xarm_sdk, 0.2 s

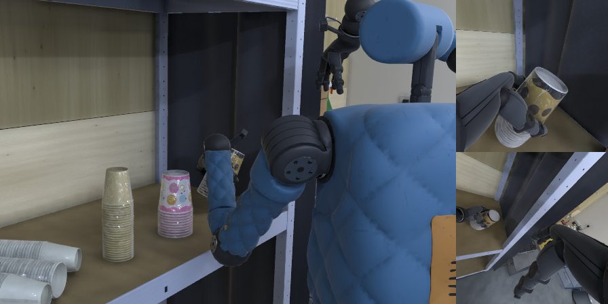R 469 24 388, 0 0 -100, 100 0 0, 96, tips 17 -13 122, 29 106 123, 6 107 125, -18 107 121. L 681 259 110, 44 -51 -74, -85 -50 -16, 78, tips 17 0 124, 28 -93 125, 6 -96 125, -17 -98 121. Camera -827 560 481, 96 -20 -19, -20 -98 3
right.set_servo_cartesian([469.4, 24.2, 387.8, -180.0, 0.0, 90.0])
right.set_gripper_position(850)
right.move_thumb(16.8, -12.6, 122.0)
right.move_index(29.1, 106.0, 123.5)
right.move_middle(5.6, 106.9, 124.6)
right.move_ring(-18.0, 106.8, 121.1)
left.set_servo_cartesian([680.6, 259.0, 110.1, -168.2, -40.8, -67.2])
left.set_gripper_position(689)
left.move_thumb(16.6, -0.4, 124.2)
left.move_index(27.8, -93.0, 125.4)
left.move_middle(5.6, -96.4, 124.7)
left.move_ring(-17.2, -98.2, 121.2)

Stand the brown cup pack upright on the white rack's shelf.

right.set_servo_cartesian([469.3, 24.1, 388.2, -180.0, 0.0, 90.0])
left.set_servo_cartesian([668.8, 264.9, 111.7, -170.1, -48.0, -60.8])
left.set_gripper_position(557)
left.move_thumb(17.9, -27.2, 124.6)
left.move_index(27.3, -81.5, 127.0)
left.move_middle(5.6, -85.3, 124.5)
left.move_ring(-17.2, -92.4, 122.1)
